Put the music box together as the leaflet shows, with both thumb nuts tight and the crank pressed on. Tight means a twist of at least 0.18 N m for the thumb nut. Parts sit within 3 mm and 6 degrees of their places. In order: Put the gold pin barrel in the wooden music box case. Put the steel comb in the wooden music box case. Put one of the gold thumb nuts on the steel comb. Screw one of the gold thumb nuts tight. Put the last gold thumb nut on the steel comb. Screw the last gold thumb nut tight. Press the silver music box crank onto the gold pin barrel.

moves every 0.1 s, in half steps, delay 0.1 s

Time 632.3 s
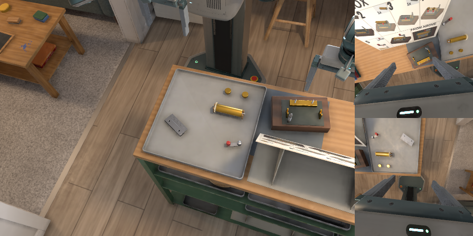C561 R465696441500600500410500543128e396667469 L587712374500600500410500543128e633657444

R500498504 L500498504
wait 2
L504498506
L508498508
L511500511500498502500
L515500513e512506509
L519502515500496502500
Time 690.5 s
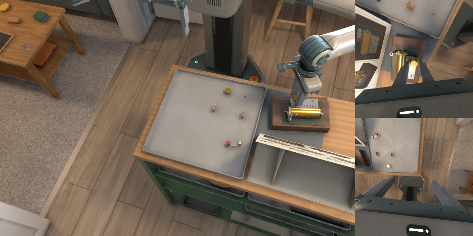C561 R465696441500600500410500543128e395666468 L575756398500600500474500597034e647705440

L498498504500362498500
L500498502500364500500e498494498
L500498502500364500500
L500496502500362500500
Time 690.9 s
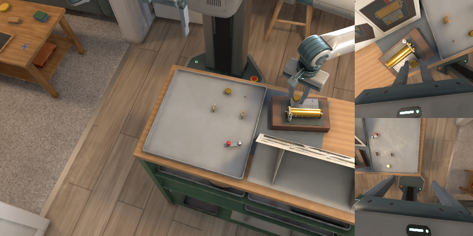C561 R465696441500600500410500543128e395665468 L574757398500600500415500552034e647706439

L500498504500362500500
L498498504500362500500
L498498504500364500500
L500498504500364500500
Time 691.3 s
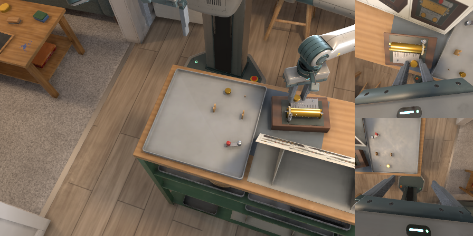C561 R465696441500600500410500543128e394665468 L574757398500600500402500479034e647705440

L500496502500364500500
L500496502500362500500
L500496502500362500500
L498498502500374500500
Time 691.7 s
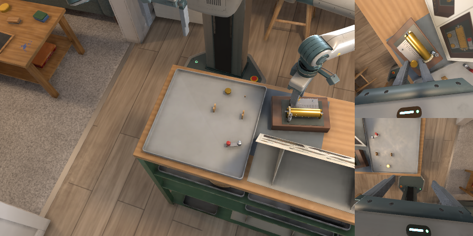C561 R465696441500600500410500543128e394665468 L574756398500600501443501418034e647705440

L500498502500394500500
L500498504500424500500
L500498504498456500500
hold
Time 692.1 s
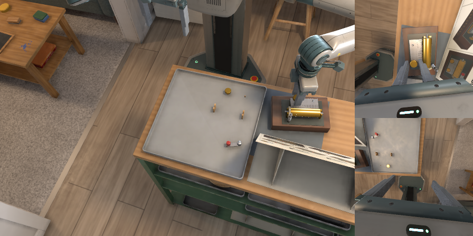C561 R465696441500600500410500543128e394665468 L574756398500600501501501400034e647705440

hold
hold
hold
L498498502500500500496
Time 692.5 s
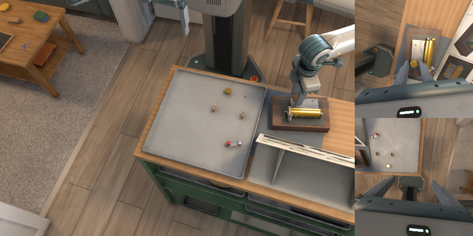C561 R465696441500600500410500543128e394665468 L574756398500600500510500400034e647705440

hold
L498496500500500500496
hold
L500496502500500500496
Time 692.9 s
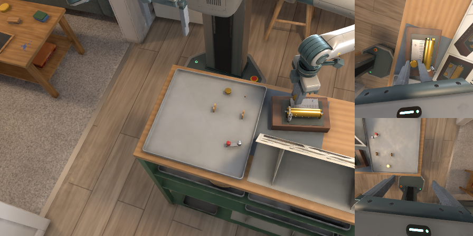C561 R465696441500600500410500543128e394665468 L574757398500600500510500400026e647705440

hold
hold
hold
L500496502500522500496
L500498502500548500500
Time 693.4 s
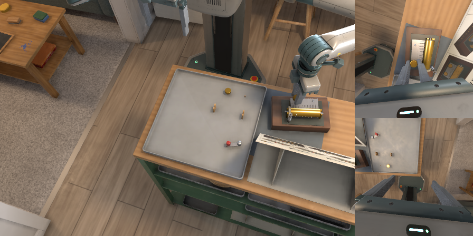C561 R465696441500600500410500543128e394665468 L574756398500600500510500400024e647705440

L500498502500584500500
L500498502500610500500
L500498502500630500500
L500498502500638500500
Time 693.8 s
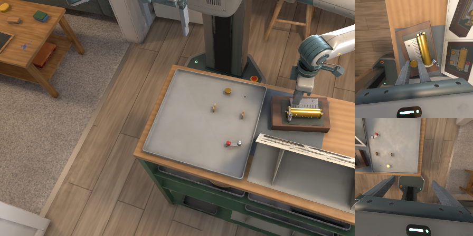C561 R465696441500600500410500543128e394665468 L574756398500600500465500406024e647705440

L500498502500642500500
L500498502500642500500
L500498502498642500500
L500498502498642500500
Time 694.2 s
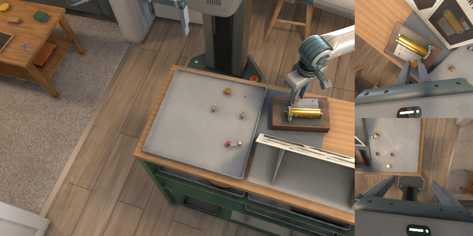C561 R465696441500600500410500543128e395665468 L574756398500600501409500458024e647705440

L500498502498642500500
L500498502500642500500
L500498502500642500500
L500498502500644500500
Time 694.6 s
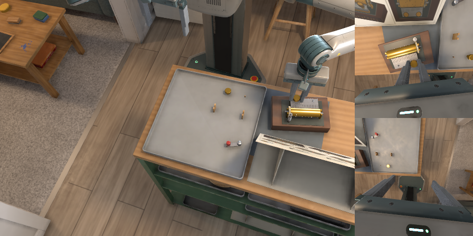C561 R465696441500600500410500543128e395665468 L574757398500600500406500534024e647706440

L500498502498644500500
L500498502498640500500
L500498502500620500500
L500498502500596500500
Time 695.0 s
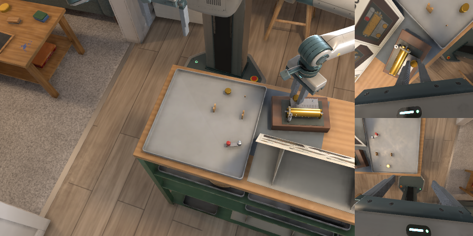C561 R465696441500600500410500543128e395665468 L574757398500600500457500590024e647706440

L500498502500562500500
hold
hold
hold
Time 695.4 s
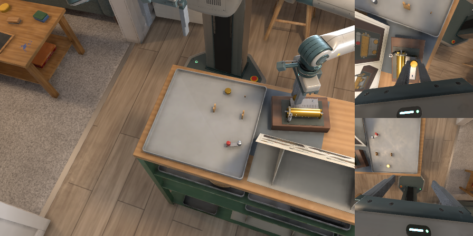C561 R465696441500600500410500543128e395665468 L574757398500600500489500599024e647706439

hold
hold
L500498502500520500500
L500498502500544500500
L500498502500576500500
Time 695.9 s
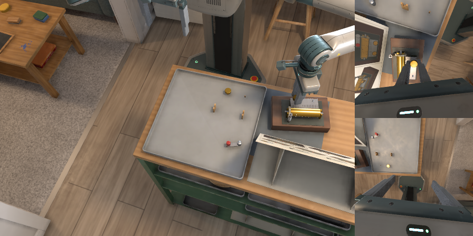C561 R465696441500600500410500543128e395665468 L574757398500600500495500600024e647706439

L500498502500602500500
L500498502498618500500
L500498502498626500500
L500498502500630500500
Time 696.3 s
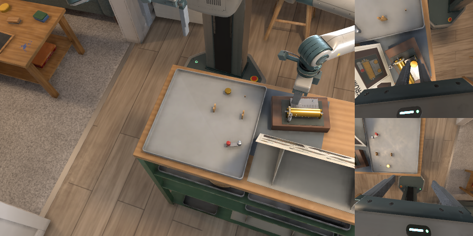C561 R465696441500600500410500543128e395665468 L574757398500600500547500588024e647706439

L500498502500632500500
L500498502500632500500
L500498502500632500500
L500498502500630500500
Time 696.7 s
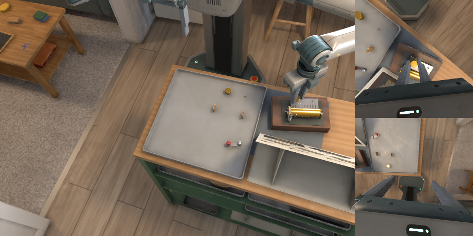C561 R465696441500600500410500543128e395665468 L574757398500600500590500543024e646706439

L500498502500630500500
L500498502500630500500
L500498502500628500500
L500498502500612502500
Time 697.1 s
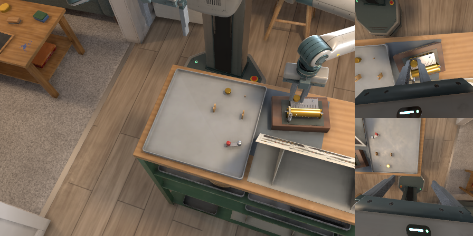C561 R465696441500600500410500543128e395665468 L574757398500600500596500473024e646707439

L500498502500590502500
L500498502500556502500
L500498502500530500500
hold
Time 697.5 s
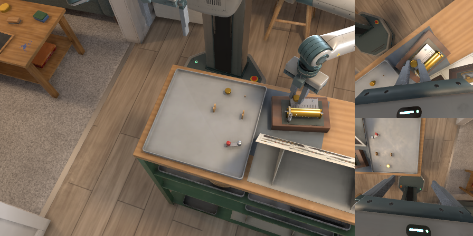C561 R465696441500600500410500543128e395665468 L574757398500600500567501426024e647707439

hold
hold
hold
L500498502500498500515
